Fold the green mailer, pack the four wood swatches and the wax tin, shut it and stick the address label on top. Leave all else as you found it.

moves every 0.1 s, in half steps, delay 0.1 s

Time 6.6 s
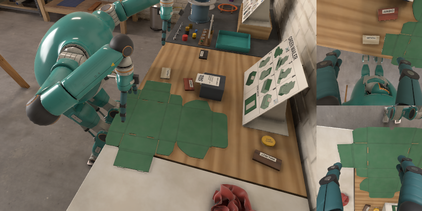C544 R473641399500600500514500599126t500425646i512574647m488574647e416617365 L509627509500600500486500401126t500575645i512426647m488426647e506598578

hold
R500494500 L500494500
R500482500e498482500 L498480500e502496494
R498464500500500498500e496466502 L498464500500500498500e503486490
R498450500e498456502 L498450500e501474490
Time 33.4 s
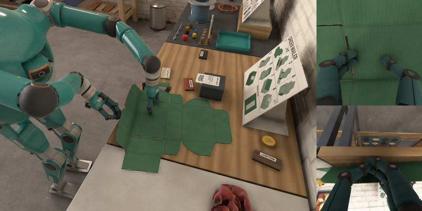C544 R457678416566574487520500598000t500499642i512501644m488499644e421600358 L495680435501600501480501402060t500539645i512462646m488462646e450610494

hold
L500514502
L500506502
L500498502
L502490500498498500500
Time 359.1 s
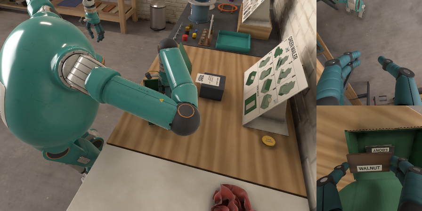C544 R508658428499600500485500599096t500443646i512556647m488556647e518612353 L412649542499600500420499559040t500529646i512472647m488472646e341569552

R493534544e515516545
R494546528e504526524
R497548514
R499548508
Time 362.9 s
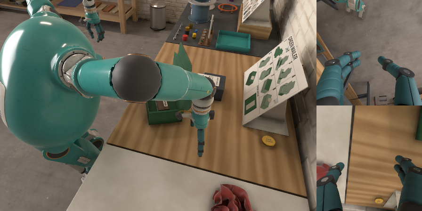C544 R538662377507600499500501600120t500431646i512568647m488568647e490563334 L412649542499600500420500559040t500529646i512472647m488472646e341569552

hold
hold
Rt500498500i500502500m500502500
Rt500496500i500504500m500504500
Rt500495500i500505500m500505500
Rt500496500i500504500m500504500
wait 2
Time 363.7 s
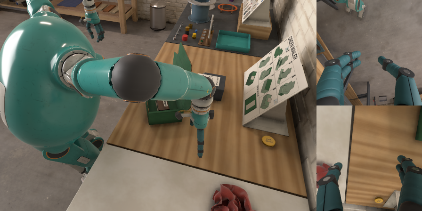C544 R538662377507600499500501600126t500425646i512574646m488574646e490563334 L412649542499600500420500559040t500529646i512472647m488472646e341569552

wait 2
R518502501500502498500t500502501i500498501m500498501
R536504504500504496500t500509503i500493503m500493503
R550508505500506494500t500505500i500495500m500495500
R562510506501508492500t500507499i500492499m500493499
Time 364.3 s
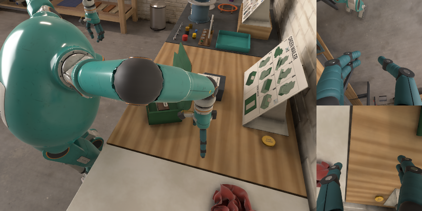C544 R542663378508600499501501600126t500427647i512572647m488572647e491565334 L412649542499600500420500559040t500529646i512472647m488472646e341569552

R575512511501510492500t500507498i500492498m500492498
R587512516501510490500t500508499i500491499m500491499
R593510516499510488500t500508499i500489499m500489499
R593508516499510488500t500507500i500488500m500488500
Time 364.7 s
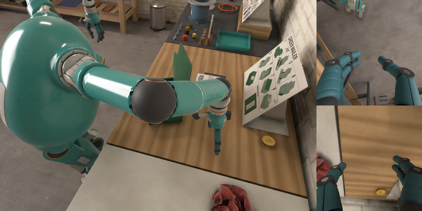C544 R558665380514599499508500600107t500437646i512561647m488561647e499578333 L412649542499600500420500559040t500529646i512472647m488472646e341569552

R593506516501508488500t500506500i500489500m500488500
R595506516499504488500t500506500i500494500m500494500
R597506517499502490500t500507500i500495500m500495500
R595504518499500492500t500508500i500495500m500495500
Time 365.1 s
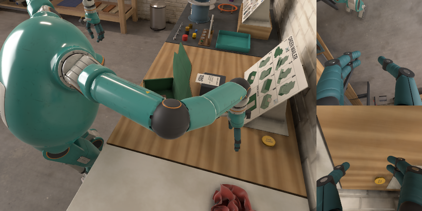C544 R578667383521598497514500599087t500445646i512549647m488549647e509596338 L412649542499600500420500559040t500529646i512472647m488472646e341569552

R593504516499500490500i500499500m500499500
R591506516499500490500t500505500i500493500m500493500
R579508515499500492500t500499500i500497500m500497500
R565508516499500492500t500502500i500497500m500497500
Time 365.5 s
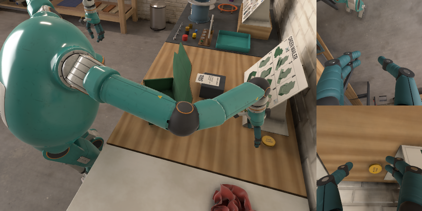C544 R598668386526596497514499599075t500453646i512545647m488545647e518608351 L412649542499600500420499559040t500529646i512472647m488472646e341569552

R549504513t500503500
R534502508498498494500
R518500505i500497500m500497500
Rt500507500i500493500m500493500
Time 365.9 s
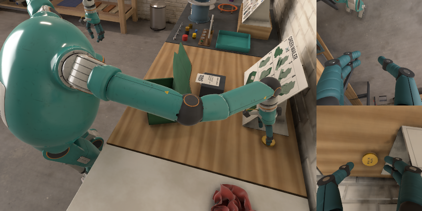C544 R609669389530595496514499599070t500455646i512543647m488543647e523612363 L412649542499600500420499559040t500529646i512472647m488472646e341569552

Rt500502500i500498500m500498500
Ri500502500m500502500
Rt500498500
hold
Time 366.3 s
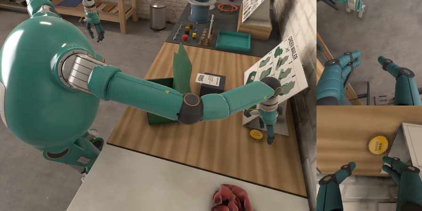C544 R610669389531595496514500599064t500459646i512539647m488539647e523612363 L412649542499600500420500559040t500529646i512472647m488472646e341569552

hold
R498500496500494502500
R494500494500486502500
R491498491500478502500
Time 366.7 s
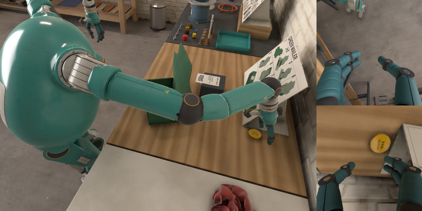C544 R610669388530595497511500599067t500457646i512542647m488542647e523612363 L412649542499600500420500559040t500529646i512472647m488472646e341569552

R487498491500470504500
R488500493500468504500
R490502497500466504500e497492490
R492500501500466504500
